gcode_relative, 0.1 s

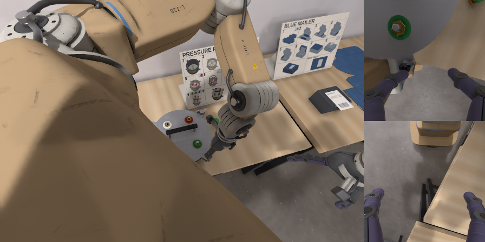R 399 -95 277, 0 0 -100, 0 100 0, 126, tips 0 -74 146, 0 74 147. L 273 137 180, 0 -1 -100, 100 -1 0, 64, tips 0 47 146, 0 -34 146. Base. Head 55 60. Camera 57 54 737, 28 41 -87, 82 -57 0

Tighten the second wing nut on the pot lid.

T2 G91 G1 X1.0 Y4.6 Z0.1 A0.0 B0.0 C0.0 S86.1
T2 M100 (index) 0.0 -2.1 -0.2
